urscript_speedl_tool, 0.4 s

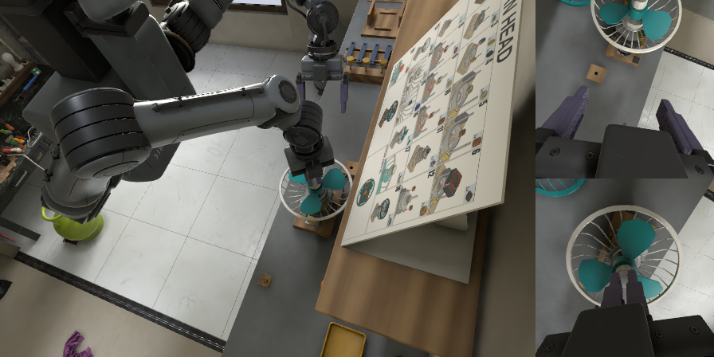R -39 723 408, 0 100 0, -97 0 -23, 10. L -1 692 596, -9 87 -49, -98 0 19, 94. Base. Camera 907, -18 85 49, 98 20 0

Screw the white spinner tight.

speedl(in_tool([0.000, 0.000, 0.017, -0.01, 0.00, -0.54]), a=5) # right
rq_move(227) # right
speedl(in_tool([0.000, 0.000, 0.000, 0.00, 0.00, 0.00]), a=5) # left
rq_move(0) # left
set_base([0.000, 0.000, 0.000])
